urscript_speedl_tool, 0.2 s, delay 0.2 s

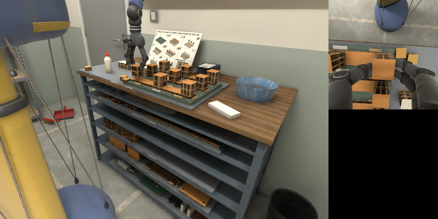R -149 265 1034, -1 100 0, -78 0 63, 50, tips 0 -37 176, 15 36 178, -15 36 178. Base. Camera 1267, 0 46 89, 100 -1 0

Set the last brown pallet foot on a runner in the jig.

speedl(in_tool([0.003, -0.008, 0.049, 0.00, 0.00, 0.00]), a=5)
rq_move(196)
set_thumb([0.000, 0.000, 0.000])
set_index([0.000, 0.000, 0.000])
set_middle([0.000, 0.000, 0.000])
set_base([0.000, 0.000, 0.00])
